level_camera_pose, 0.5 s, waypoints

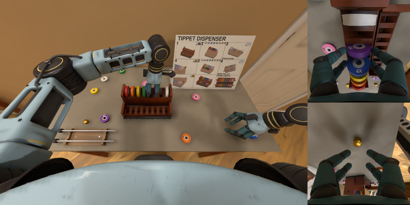R 371 483 163, -40 91 15, -35 0 -94, 35, tips 19 -26 131, 19 25 131, -19 26 131, -19 -26 131. L -9 420 342, -11 99 1, 0 0 -100, 54, tips 19 35 131, 19 -35 131, -19 -36 131, -19 35 131. Base. Head 0 58. Camera 538, 0 85 53, 100 0 0
R593621291460591515465500406035t500500500i500500500m500500500r500500500 L498605335489599501500500400054t500500500i500500500m500500500r500500500 B500500500 E500500

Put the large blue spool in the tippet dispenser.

R593621291461591515465500406035 L498606335501600500500500400054m500509499r500489499
